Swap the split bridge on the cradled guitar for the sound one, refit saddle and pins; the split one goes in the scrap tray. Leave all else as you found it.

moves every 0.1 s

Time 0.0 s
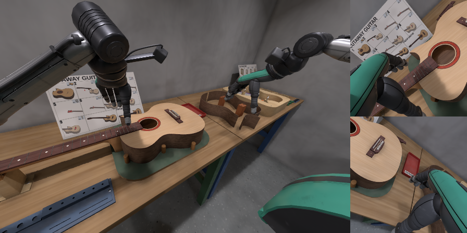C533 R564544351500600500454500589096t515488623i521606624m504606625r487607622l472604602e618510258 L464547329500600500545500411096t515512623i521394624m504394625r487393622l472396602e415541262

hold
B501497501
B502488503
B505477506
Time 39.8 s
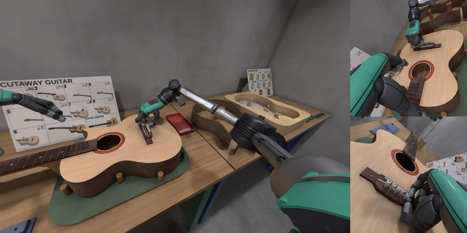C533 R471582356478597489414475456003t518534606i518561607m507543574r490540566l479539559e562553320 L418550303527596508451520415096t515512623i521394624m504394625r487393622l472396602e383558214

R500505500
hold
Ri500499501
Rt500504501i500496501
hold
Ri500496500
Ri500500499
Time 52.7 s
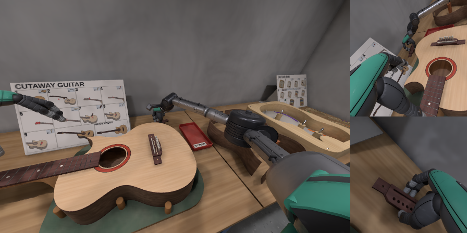C533 R480606400499600501445499584035t515522624i524571625m506572625r491540564l479539557e555551321 L418550303527596508451520415096t515512623i521394624m504394625r487393622l472396602e383558213

Rt500507499i499496499m500496499r500500497l501501498
Ri499495499l500500498
Rt500508499r499500497l500500498
Rr499500497l500500498
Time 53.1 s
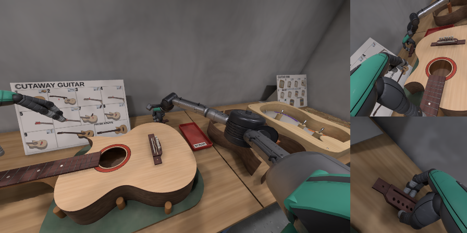C533 R480606400499600501445499584034t515522624i523571625m506571625r490540560l479539554e555551321 L418550303527596508451520415096t515512623i521394624m504394625r487393622l472396602e383558213

hold
R500500500r500501497l500501498
R500496500
R500490500499500500500
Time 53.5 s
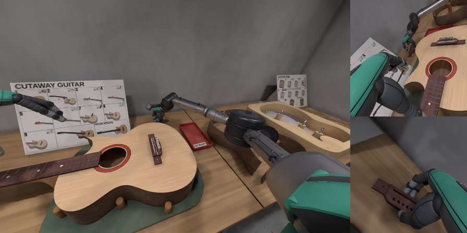C533 R480605399499600500445499584034t515522624i523571625m506571625r490541557l478541552e555551321 L418550303527596508451520415096t515512623i521394624m504394625r487393622l472396602e383558213

R500481500r500501499l500501499
R500473500500499500500
R500461500500497500500e502482502
R499452500500496500500r500501499
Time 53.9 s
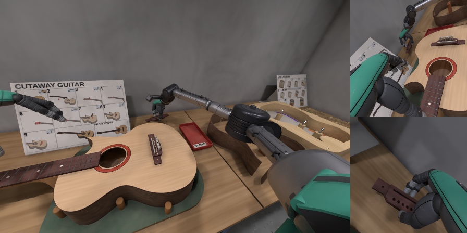C533 R479592400499600500443500582034t515522624i523571625m506571625r490542557l478541551e556547322 L418550303527596508451520415096t515512623i521394624m504394625r487393622l472396602e383558213

R500445500500496500500
R501445498500495499500
R500447493500492500500
R499454486499488500500
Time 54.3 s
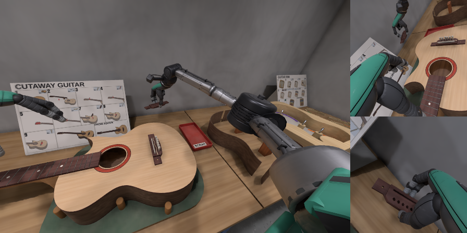C533 R479571398499600500435500576034t515522624i523571625m506571625r490542556l478541551e556538322 L418550303527596508451520415096t515512623i521394624m504394625r487393622l472396602e383558213

R498464476499482500500
R497474466500478500500e517492498
R496484457500474500500
R496490452500471500500
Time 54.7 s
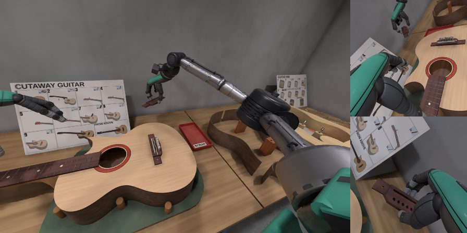C533 R478561383500600500414500551034t515522624i523571625m507571625r490542556l478541551e562535322 L418550303527596508451520415096t515512623i521394624m504394625r487393622l472396602e383558213

R494493450499470500500
R494494450499470500500
R494494450499470500500
R494494452499472500500
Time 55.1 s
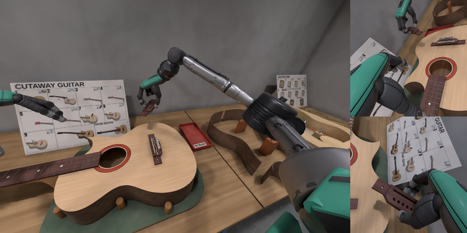C533 R476558362500600501401500510034t515522624i523571625m507571625r490542556l478541551e567538321 L418550303527596508451520415096t515512623i521394624m504394625r487393622l472396602e383558213

R495495458499476500500
R496497467499480500500e500499500
R497498477499486500500e500497500
R498499486499491500500e499500500
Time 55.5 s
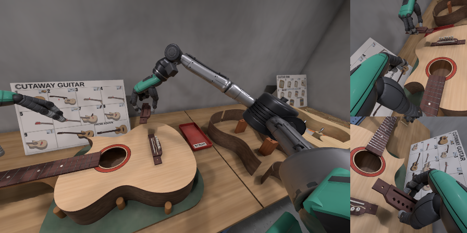C533 R474556350500600500401500485034t515522624i523571625m507571625r490542556l478541551e567538321 L418550303527596508451520415096t515512623i521394624m504394625r487393622l472396602e383558213

R499500493
R500500498
hold
hold
B499501500
